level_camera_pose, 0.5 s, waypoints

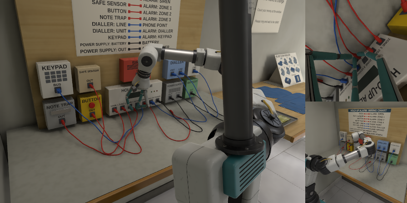R -72 444 958, -21 94 25, -60 -33 73, 14, tips 0 -19 167, 7 5 200, -13 1 201. Base. Camera 495, 2 39 92, 100 -5 0
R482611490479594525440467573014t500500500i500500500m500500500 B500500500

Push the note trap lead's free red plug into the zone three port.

R480611493478595524436468570001i490497496m510501497
